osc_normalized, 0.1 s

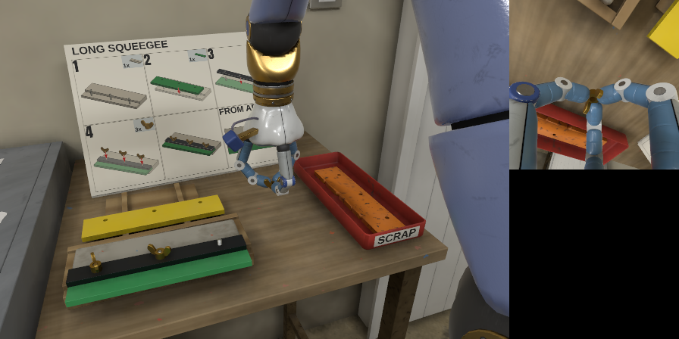R 485 -153 65, 0 0 -100, 96 -26 0, 9, tips 0 -14 131, 10 6 131, -9 6 130. Base. Camera 57 170 381, 74 -49 -46, -57 -82 -2

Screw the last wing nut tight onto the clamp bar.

[-0.023, 0.055, 0.017, -0.001, 0.002, 0.275, 0.99, 0.000, 0.006, -0.003, 0.000, 0.000, 0.000, 0.006, -0.003, -0.003, 0.000, 0.000, 0.000]
